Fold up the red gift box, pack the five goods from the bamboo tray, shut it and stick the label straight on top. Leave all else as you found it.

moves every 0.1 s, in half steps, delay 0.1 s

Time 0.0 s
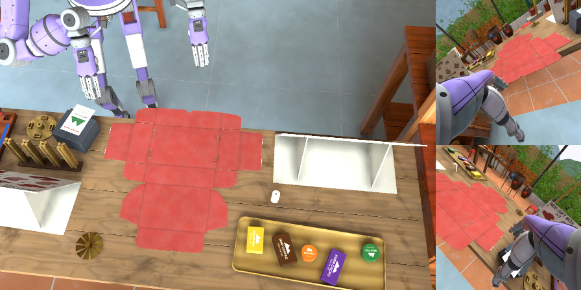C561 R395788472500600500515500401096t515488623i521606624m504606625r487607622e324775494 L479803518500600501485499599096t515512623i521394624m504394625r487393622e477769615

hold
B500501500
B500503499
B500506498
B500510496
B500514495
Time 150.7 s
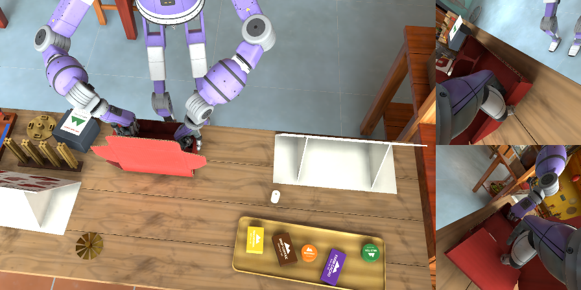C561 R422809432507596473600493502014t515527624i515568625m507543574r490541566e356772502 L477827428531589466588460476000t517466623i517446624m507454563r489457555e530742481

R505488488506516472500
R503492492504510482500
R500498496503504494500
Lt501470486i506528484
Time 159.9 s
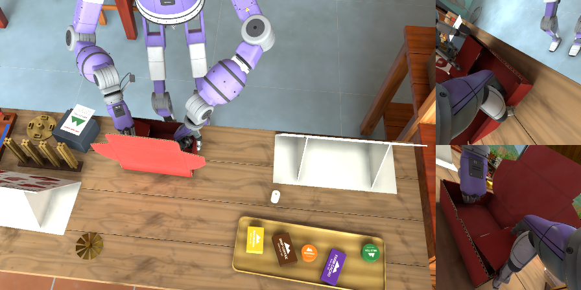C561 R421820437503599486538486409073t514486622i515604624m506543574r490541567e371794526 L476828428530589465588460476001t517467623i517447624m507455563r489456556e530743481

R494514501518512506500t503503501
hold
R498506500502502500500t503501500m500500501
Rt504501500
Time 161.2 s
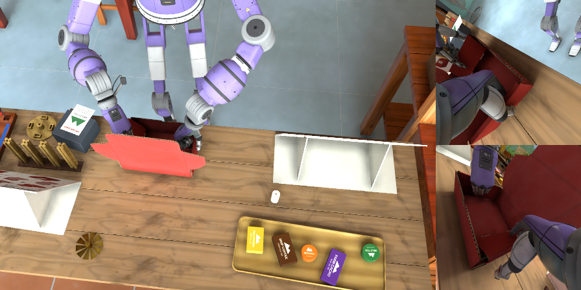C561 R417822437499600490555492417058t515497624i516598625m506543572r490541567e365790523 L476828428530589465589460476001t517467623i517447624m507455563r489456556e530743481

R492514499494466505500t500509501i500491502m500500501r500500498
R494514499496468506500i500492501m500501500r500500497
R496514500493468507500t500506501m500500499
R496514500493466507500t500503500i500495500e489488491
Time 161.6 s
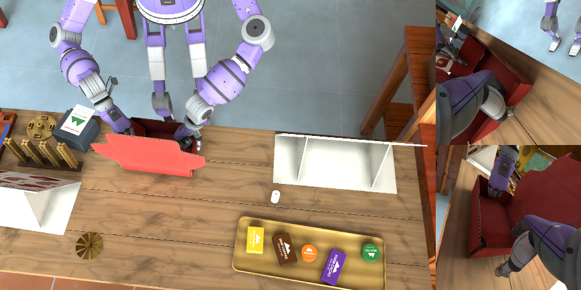C561 R416822437498599483575490434049t515503625i515592626m506544571r490541565e359786521 L476828428530589465589460476001t517467623i517447624m507455563r489456556e530743481

R498514500495466508500t500502500i500495500r500500499
R500514502495468510500t500502499
R500514502497468512500t500503499i500495500
R504512502501472516500t500503500i500495500
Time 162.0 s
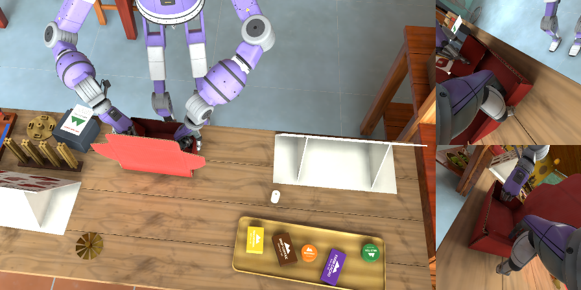C561 R416823436497597477589492455043t515507625i515587626m506544569r490541563e357783518 L476828428530589465588460476001t517467623i517447624m507455563r489456556e530743481

R508512505504476522500t500504500i500494500
R510512505506478527500t500505500i500494500
R510512505506478529500t500505499i500495499
R508510505506478529500t500506499i501494499
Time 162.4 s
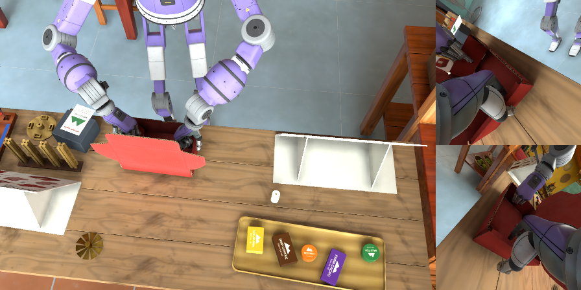C561 R417823437486596477596507473036t515512625i515582626m506543568r490541563e358780511 L476828428530589465588460476001t517467623i517447624m507455563r489456556e530743481

R504508502504480526500t500506499i501493499
R504506500504484522500t500506500i501493500
R504506500504484520500t500506500i500493500
R502506498503486516500t500505500i500493500
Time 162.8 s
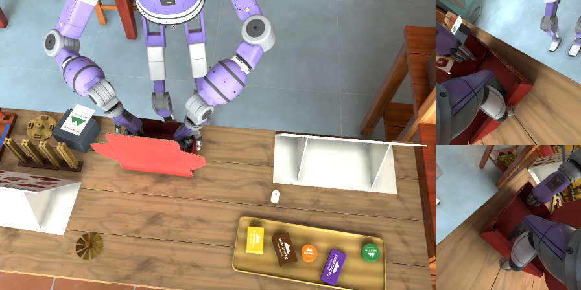C561 R418825438471593477596526488026t515519624i515576625m506543571r490541563e362779505 L476828428530589465588460476001t517467623i517447624m507455563r489456556e530743481

R502506498503488514500t500505499i500493499
R502506498501490510500t500505499i501493499
R500506500501494506500t500505499i501494499
R498506500502496504500
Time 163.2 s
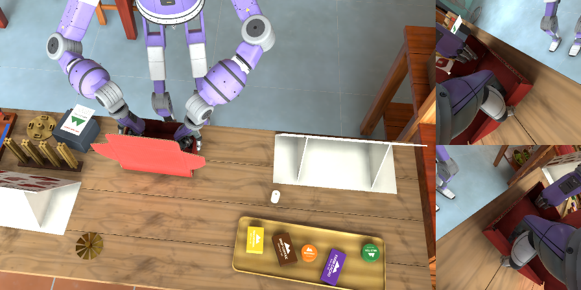C561 R418826438464590476593537497016t515525623i515570625m506543571r490541563e365778501 L476828428530589465588460476001t517467623i517447624m507455563r489456556e530743481

R498506498500496504500t500503500i500495499
R498506500500496504500
R498504500502496504500t500502500i500496500
Rt500502500i500496500
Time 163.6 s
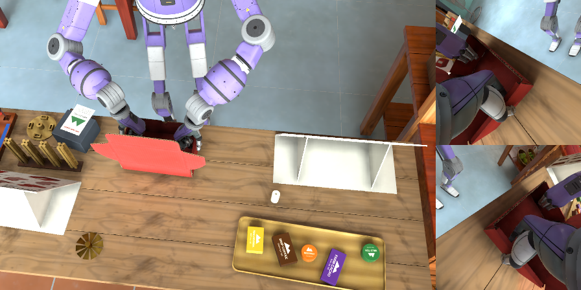C561 R418827438462589475592540500011t516529623i515566624m506543571r490541563e366778500 L476828428530589465588460476001t517467623i517447624m507455563r489456556e530743481

Rt500502500
Rt500503500i501495499
hold
Rt500502500i501495499
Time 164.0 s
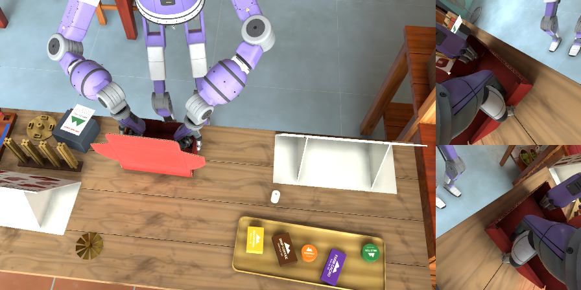C561 R418827438461589475591541502008t516531623i515564625m506543571r490541563e366778500 L476828428530589465588460476001t517467623i517447624m507455563r489456556e530743481

Rt500502500
Rt500503499i500494499m500500499r500500499
Rt500505499i500493499m500500498r500500498
Rt500506498i501492498r500501498
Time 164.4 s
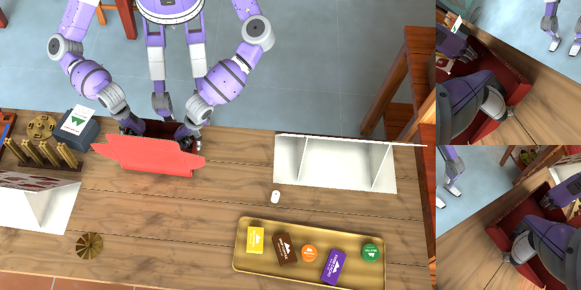C561 R418827438461589475591541502005t516533623i516563624m506543571r490541563e366778500 L476828428530589465588460476001t517467623i517447624m507455563r489456556e530743481

Rt500507498i501491497m500501498r500501498
Rt500508498i501491498m500501498r500501498
Rt500509498i501492498m500500497r500501497
Rt501510497i502492497m500500497
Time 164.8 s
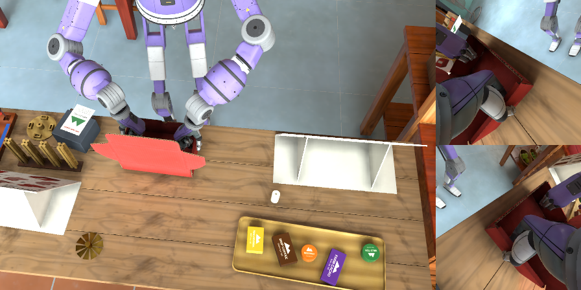C561 R418827438461589475591541502001t516535623i516558624m507544568r490542560e366778500 L476828428530589465588460476001t517467623i517447624m507455563r489456556e530743481

Rt501513496i502489496r500501498
Rt501514495i502488496m500501498r500500498
R502502498m500501498r500500498
hold
Rt501515495i502488495
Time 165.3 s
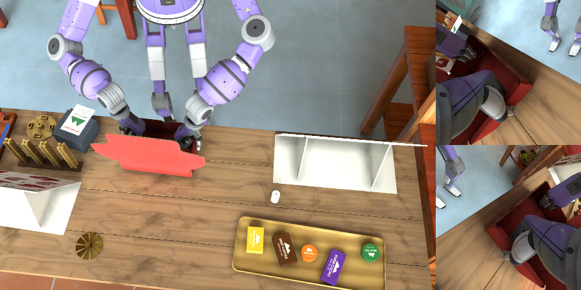C561 R418827438461589475591540502001t516536623i516557624m507545564r490543556e366778500 L476828428530589465588460476001t517467623i517447624m507455563r489456556e530743481

Rt501518493i502485494
Rt501519493i503484494
Rt501521492i503483493r500500501 Lt501479492i503517492
Rt501522491i503482492m500500501 L502508500t500496499i500503499
Rt501523490i503481491 L502494500t500501500i499499500
Rt502524490i504480491r500500501 L502468500t500501500i499499500
Ri504479490 L498442496500498500500t500501500i500499500
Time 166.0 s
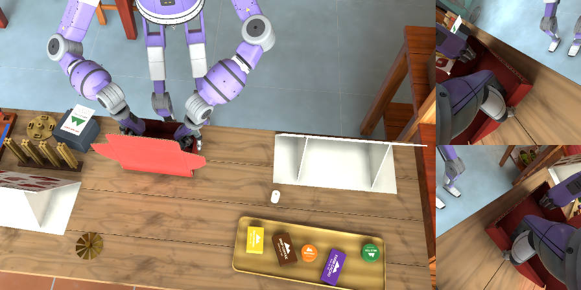C561 R418827438462589475592540502000t516536623i516557624m507545564r490543557e366778500 L477827429531589466588460476004t517469623i516445624m507455563r489456556e530742481

Rt502525489i504478490 L495434494501498506500t500502500i500499500e514464501
Rt502526488i505477489 L493448493503496514500t499506500i499491500m500501503r500501503e516478503
Rt502527487i504476488 L491464491506494525500t498506501i499490501m500501504r500501505
Rt502528487i505475487 L491478491507492531500t498504501i499491501m499501507r500501505
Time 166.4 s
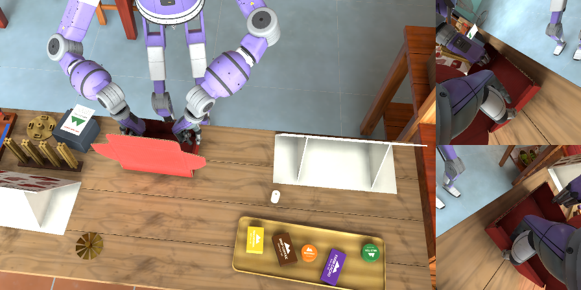C561 R418827438462589475592540502000t517536623i516557624m507545564r490543557e366778500 L475814427525591468592467477011t517473623i516440624m507455564r489457557e534736482

L493484489507492531500t498500501m499500505r500501505
Rt502530486i505473486r500500499 L493484491507492531500i499498500m499499504r501501504
L493484491507492531500m500500502r501502504
Rt503531484i506472485m500500499 L491484491507492533500t500499500i500499500m500500502
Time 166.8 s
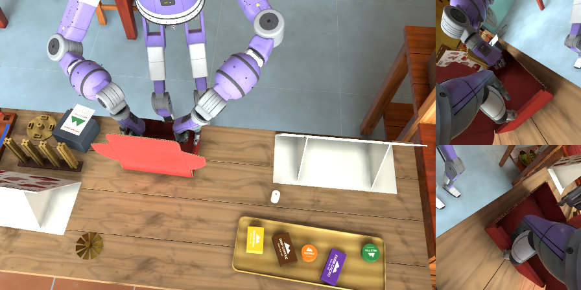C561 R418827438462589475592540502000t517537623i516557624m507545564r490543557e366778500 L473810426504596474598491482016t515475624i515433625m506455570r490458563e538741485

L489484491507492533500m500500502r500501502
L489486491507492533500m500500502
L489486491507492533500m500500502
L493488493506492527500e503520508
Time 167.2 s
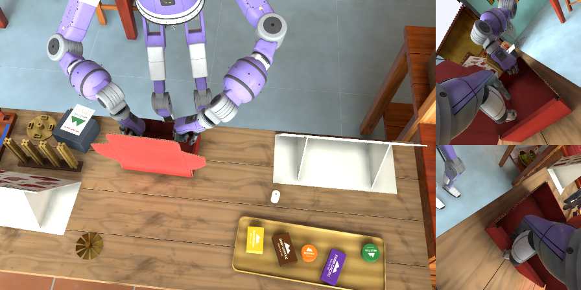C561 R418827438462589475592540502000t517537623i516557624m507545563r490543557e366778500 L469807424482596479598516488015t515474624i515432625m506456573r490460566e540747488

L496494498503496514500m500501501
hold
Lm500500501
Rt502531484i506471484r500501499
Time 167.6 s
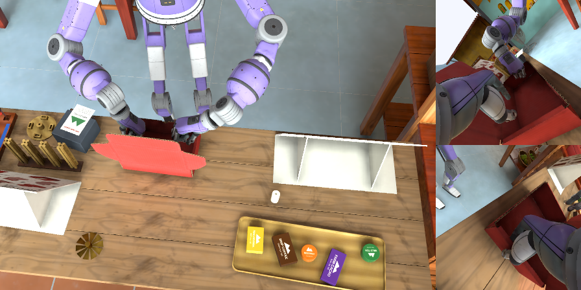C561 R418827438462589475592540502000t517537623i516557624m507545563r490543556e366778500 L468805423473594481596526491015t515474624i515432625m506456574r490460566e540750489

Li499499500
Lt500507502i499492502
Lt500519502i499478502
Lt500530500i500469499
Lt500530497i501472496
hold
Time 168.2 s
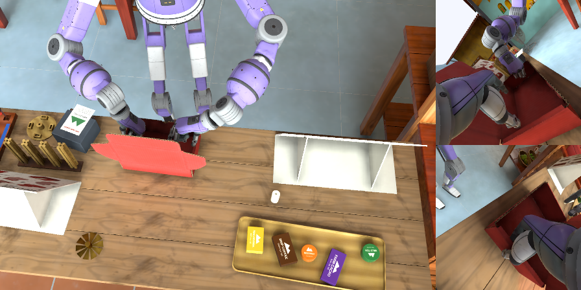C561 R418827438462589475592540502000t517537623i516557624m507545563r490544556e366778500 L468805423473594481596525491052t515498626i514405627m506456575r490460566e540750489

hold
hold
hold
L458502492502496504500t500496501i500506502
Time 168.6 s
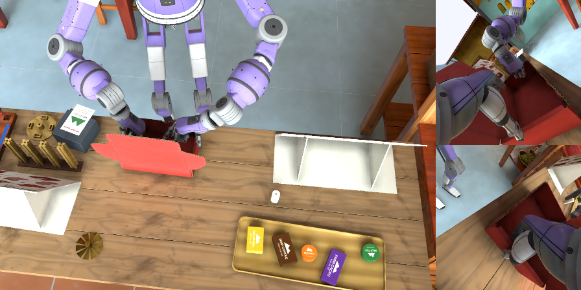C561 R418827438462589475592540502000t517537623i516557624m507545563r490544556e366778500 L468805423473594481596525491071t515511623i515394624m506456575r490460566e540750489

Rt501526488i505475488 L415504487503492510500t500490501i500512502
Rt500523490i504478490 L397504489503492512500t500486501i499516500e442514475
Rt500520492i504481492 L401502489503492512500t500488497i500512496
Rt499518493i503482493 L398498491503492512500t500489492i500510489
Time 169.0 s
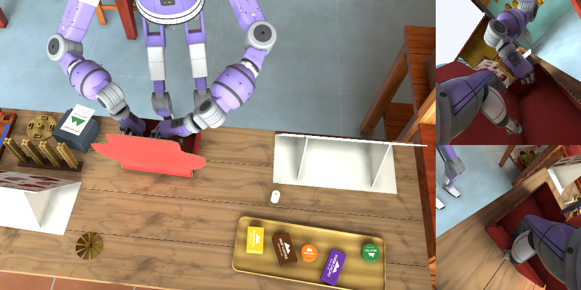C561 R418827438462589475592540502000t517537623i517557624m507545563r490544556e366778500 L451806421468593481595532496052t515500625i515409625m506456575r490460566e532753485

Rt498517493i501483493 L400500493503490512500t500488484i501511483
Ri498485494 L400500491501490512500t501490486i501509487e437514485
Rt498516494 L402502492501492512500t500496491i500503493e431512486
R498504500i501486494 L404504494501494508500t500500498i500499500
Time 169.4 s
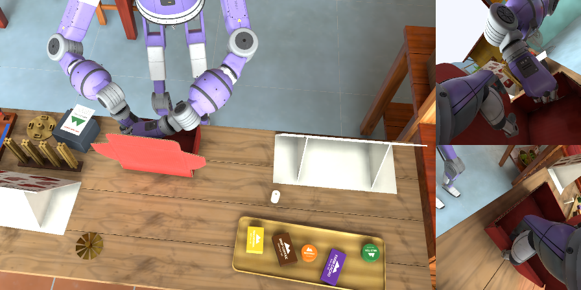C561 R418827438462589475592540502000t517536623i518557624m507545563r490544556e366778500 L429806420461590481591541504031t516485609i516423608m506456575r490460566e517756482

Rt498515495 L402510498t500496499i500503499m500500499r500500499
L410518498t500498499i500502500r500501500
Ri501487495 L424526499t500498500r500500499
Rt498516494 L458532500t501494498i501505498m500500497r500500498
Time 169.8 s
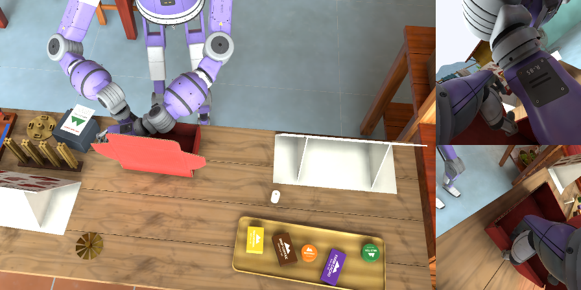C561 R418827438462589475592540502000t517536623i518557624m507545563r490544556e366778500 L408809419458589482590543506028t516483607i516424608m506456574r490460566e498759481

L484534501t500499499i500501500m500500501r500500501
L498528500t500501499i500499500r500500501
Rt499515495 L500522500
L500528498i500498500
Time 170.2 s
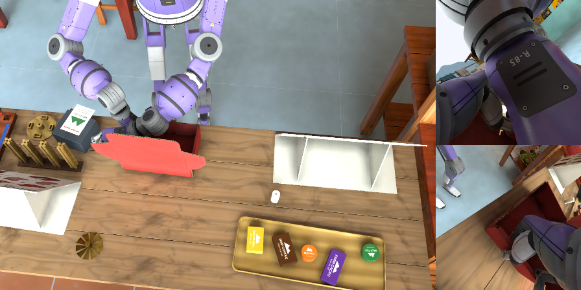C561 R418827438461589475592540502000t516536623i517557624m507545563r490544556e366778500 L404813419459589481590543506025t516480606i516425607m506456574r490460566e489761483

L500530498t501503501r500500501
Lt501503501
L502528500500500504500
hold
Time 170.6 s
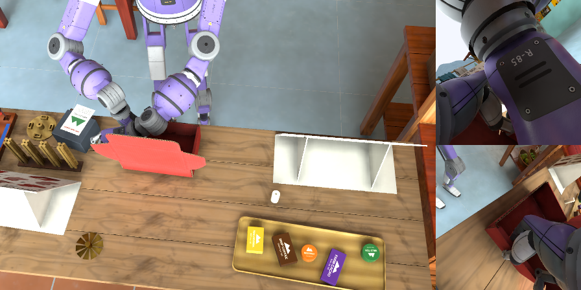C561 R418827438461589475592540501001t516536623i517558625m507545563r490544556e366778500 L404814419461590481591541506027t516482606i516424608m506456575r490460566e487760483

Lt501503501r500499500
hold
hold
Rt500508498i501493498 L508504501
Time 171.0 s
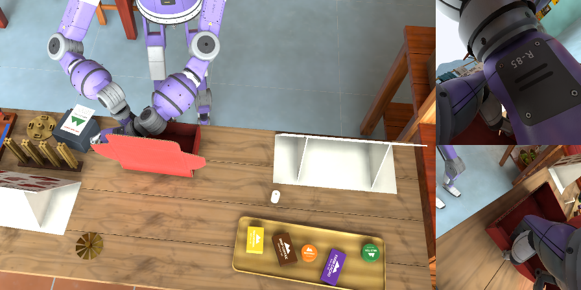C561 R418827438461589475592540501000t516536623i517558625m507545563r490544556e366778500 L404814419462590481591540507027t516482606i516424608m506456575r490459566e487760483

Rt500499500i500499500 L514482503e545498494
Ri500501500 L528468504503498506500
R498498500t500499500i500502500 L545468508506496503500t500499500r500501500
R500498500t500499500i500502500 L557478509506494499500
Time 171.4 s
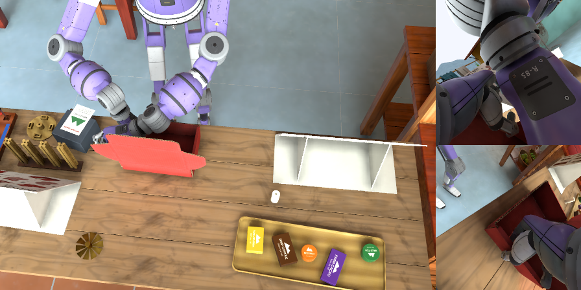C561 R418827438461589475591540502003t516534624i516559625m507545563r490544556e366778500 L408810420461590481591541508030t517485607i516424608m506456575r490459566e495758481

R500492498t500498500i500503500 L560484507506494497500
R498458500t499492500i499507500m500498503r500498504 L560488505506494495500t500499499
R498426504t499491500i499507500m500498505r500497506 L560488505506494495500
R492426505499506492500t499494500m500498507r500497507 L562488505509494493500e554468499
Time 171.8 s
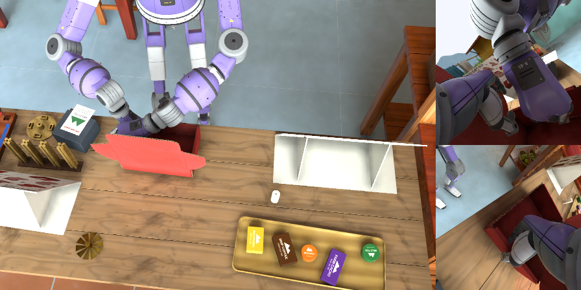C561 R418821438461589475591541502010t516529624i516565625m507544565r490542558e365777499 L421806421465592483592537515028t516483607i516424608m506456575r490460566e510754480

R489448507500514480500m500500506r500499506 L558488505509494493500e548466500
R485466507500518474500t500499501m499501506r500500504 L552490504506492495500e544468502
R483474507498520472500 L548494506506490495500
R481478506498520472500r500500501 L544496506509486493500
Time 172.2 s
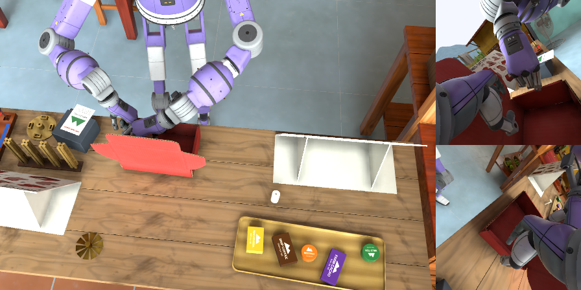C561 R416810439472593477596526491016t515525624i515569625m506543573r490540565e359774501 L434804422470594486592532522027t517482606i516424608m506456575r490460566e522747480

R481478506499522470500m500500501r500500501 L540494505509484491500
R481478508499522470500 L536494503507484491500
R479478508498520472500 L534494503507484491500
R477476508496520472500 L536494503509482491500
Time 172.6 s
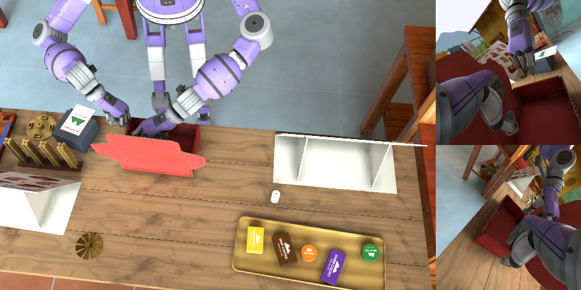C561 R412805441491597479597504475017t515524625i516569625m506543574r490540566e352773511 L443803423478597488590525535027t517482606i516424608m506456575r490460566e528738480

R477476510497522470500 L536494503509482491500
R475476510498522474500 L536496505507484493500
R473476510502524478500 L536496505507484493500e496438500
R473474510505528486500 L538494503509482491500e488434499
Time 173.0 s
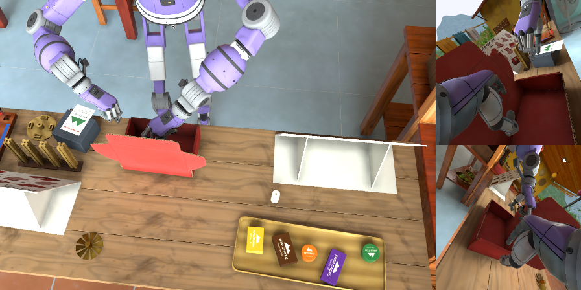C561 R408799443507597477590484460017t515524625i516569625m506543574r490540566e345772521 L451802424485598491586517548027t517482606i516424608m506456575r490460566e531726480

R469470511509534493500 L538492503509482491500e490444501
R469468511508534497500 L534496507507484491500e492454503
R467468509508534499500 L534494505507484491500e492454505
R463468509510534499500 L536492505509482491500e494462505
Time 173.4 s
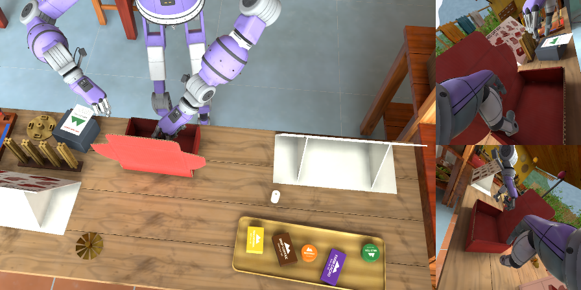C561 R401792445508598481576482438017t515524625i516569625m506543574r490540566e340768528 L459800425492600495580509559027t517482606i516424608m506456575r490460566e529713480

R461468509510536497500 L536494505509482491500e497466508
R461470511510536499500 L538494505507482491500e497466508
R461470511510536499500 L538498507507482491500e505476508
R463466511510534499500 L536494505507484491500
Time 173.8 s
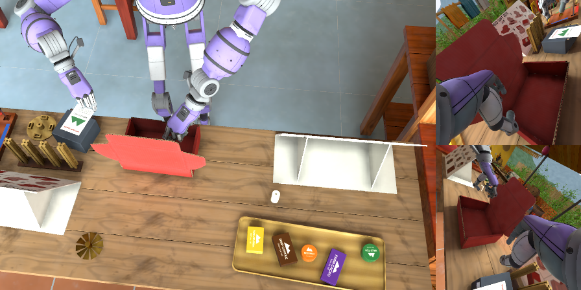C561 R393785448505599487556486419017t515524625i516569625m506543574r490540566e337764532 L468799427499600501571500570027t517482606i516424608m506456575r490460566e528705482

R467468511510532499500 L534492503507484493500e515492509
R479482506506520499500 L522496504506490497500
hold
L500500500500500498500
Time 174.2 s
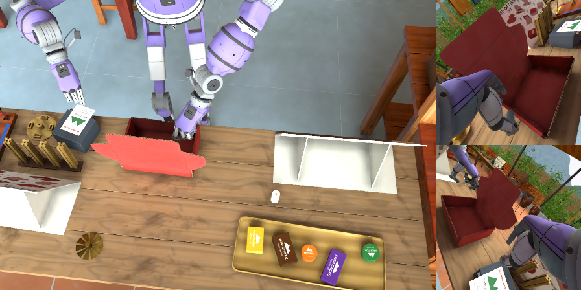C561 R387780450504600491540490409017t515524625i516569625m506543574r490540566e335760533 L474797428503600505565494576027t517482606i516424608m506456575r490460566e531703484

R500500500
hold
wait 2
Lt500501501i500499502
Lt501505508i500493510m499499511r500501504
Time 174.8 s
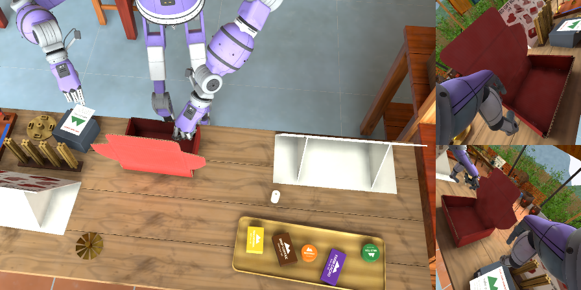C561 R387780450504600491540490409017t515524625i516569625m506543574r490540566e335760533 L474797428504600505565494576027t517482606i516424608m506456575r490460566e531703484

Lt502514515i501482516m498490531r499498526
Lt497523515i502474512m498461546r498471550
Lt497523508i504482506m499441537r497443549
Lt499515502i504493502m500449518r499442528
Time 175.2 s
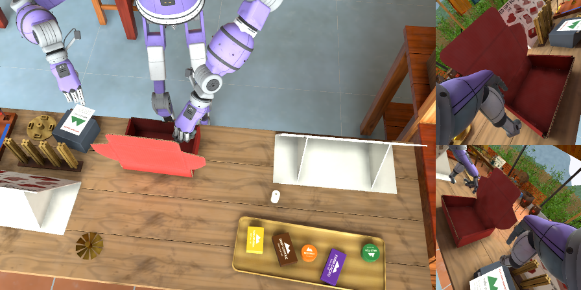C561 R387780450504600491540490409017t515524625i516569625m506543574r490540566e335760533 L474797428504600505565494576069t516501623i517400624m504434617r489448608e531703484

Lt501507500m500473503r499460505
Lt500503500i501498500m500491500r500483498
Lr500492498
Rt500499500i499502501m500500501
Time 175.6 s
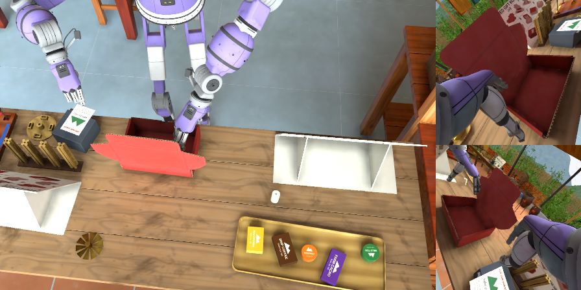C561 R387780450504600491540490409017t515524625i516569625m506543574r490540566e335760533 L474797428504600505565494576096t515512623i521396625m504394626r487396622e531703484

Rt500492501i500511502m500501511r500499505
Rt500479502i500521502m499510532r499500524
Rt500470500i502529499m497538547r498527550
Rt500472497i504525497m497559538r498554550
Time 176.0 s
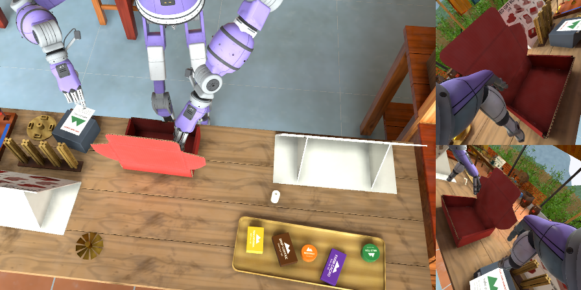C561 R387780450504600491540490409041t515510627i515585628m505547597r490538582e335760533 L474797428504600505565494576096t515512623i521396625m504394626r488394621e531703484

Ri504515497m499552518r498564528
Ri504506499m500527503r500536507
Rm501510499r500517498
Rr500507498
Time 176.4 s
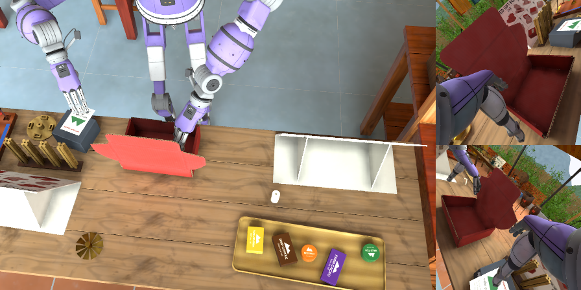C561 R387780450504600491540490409096t515488623i520605624m504604626r488600623e335760533 L474797428504600505565494576096t515512623i521396625m504394626r488394621e531703484

B500501499
B500504494
R500500500 B499510487
B499515480
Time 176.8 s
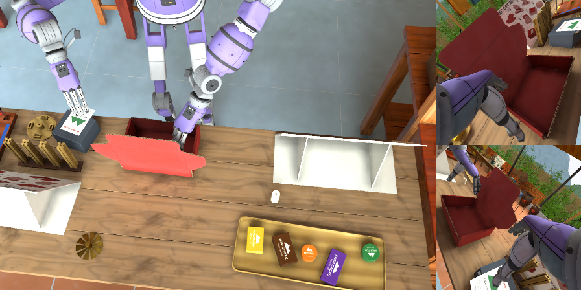C561 R386780451504600491539490408096t515488623i521604625m504606625r488606621e335760534 L473797427504600505565494575096t515512623i521396625m504394626r488394621e531703483

B499520474
B499524469
B499527464
B499530459
